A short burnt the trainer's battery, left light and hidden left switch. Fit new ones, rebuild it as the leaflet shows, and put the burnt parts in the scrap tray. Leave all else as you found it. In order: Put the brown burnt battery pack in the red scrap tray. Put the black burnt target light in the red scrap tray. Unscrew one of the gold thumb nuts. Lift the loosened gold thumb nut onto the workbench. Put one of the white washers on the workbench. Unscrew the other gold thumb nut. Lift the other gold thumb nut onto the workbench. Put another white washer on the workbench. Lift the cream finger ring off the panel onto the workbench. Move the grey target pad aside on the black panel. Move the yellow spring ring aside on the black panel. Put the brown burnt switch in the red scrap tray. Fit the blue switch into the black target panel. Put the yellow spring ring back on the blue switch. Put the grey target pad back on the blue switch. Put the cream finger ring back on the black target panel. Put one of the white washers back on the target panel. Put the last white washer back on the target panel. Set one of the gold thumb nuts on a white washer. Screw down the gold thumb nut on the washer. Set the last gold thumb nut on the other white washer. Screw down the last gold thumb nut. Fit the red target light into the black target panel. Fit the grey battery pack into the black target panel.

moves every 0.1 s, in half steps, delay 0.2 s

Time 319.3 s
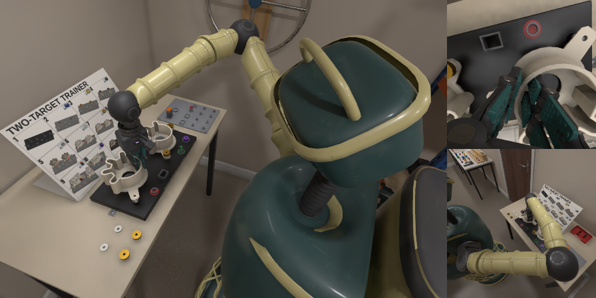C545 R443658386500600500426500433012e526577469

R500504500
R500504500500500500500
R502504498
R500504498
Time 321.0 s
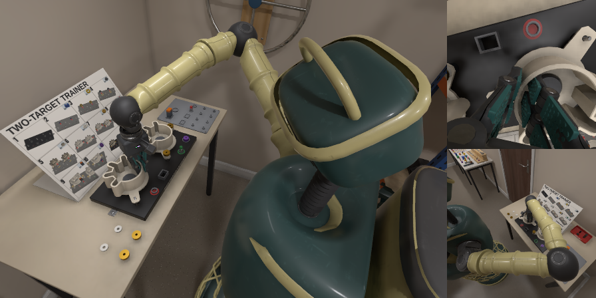C545 R443663385500600500425500434012e525579470

R500502498
R500502498
hold
hold
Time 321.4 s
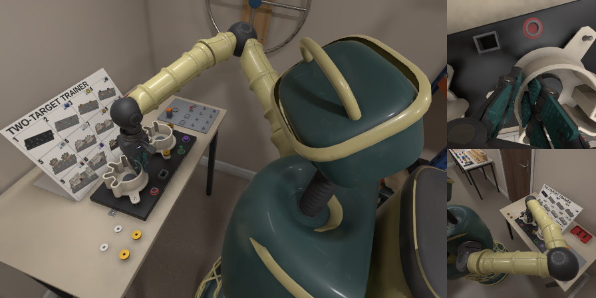C545 R443663385500600500425500434012e525579470

R500500500
R500498500500500498516
hold
hold
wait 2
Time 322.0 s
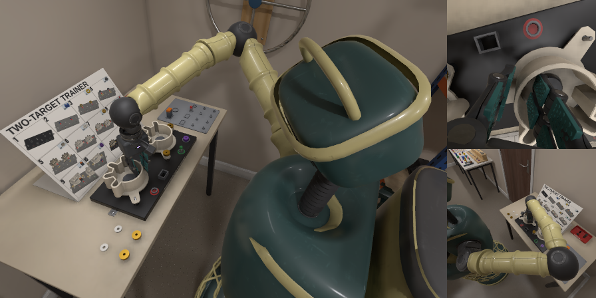C545 R443663385500600500425500434029e524579469

hold
R500492500
R500482500
R500470500e508494501
R500462498e508492499
R498460489500502500500
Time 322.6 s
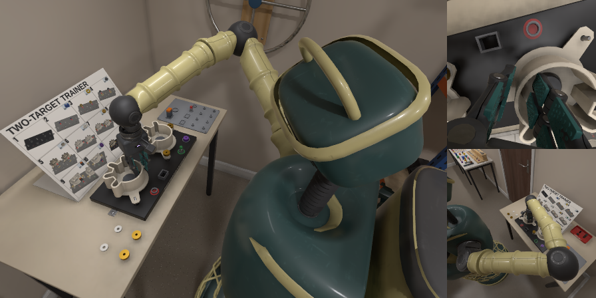C545 R443661386500600500425500434029e525578469

R496464477500504500500
R492474452500508500500
R490486431500512500500e456476462
R488496421500514500500e445478454
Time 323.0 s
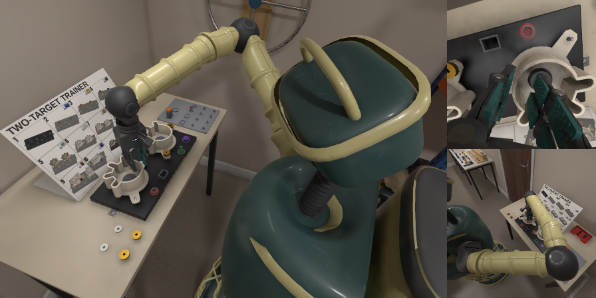C545 R442653383500600500424500435029e525574467

R487502416500514500500e442478449
R487502416500514500500e443478445
R487502416500514500503e445480445
R486512420498514502500e445486445
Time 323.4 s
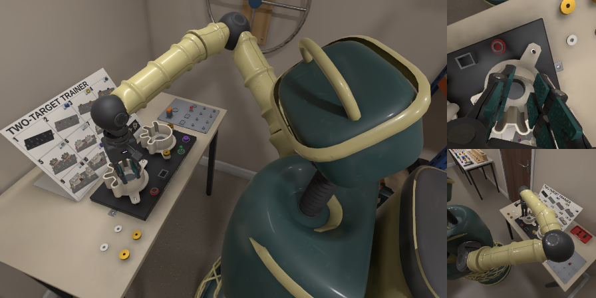C545 R440651366500600500418500443029e514569457

R487528425498512502500e446494448
R488542431500510500500e444502447
R489550437500508500500e446508452
R492556456e457516468
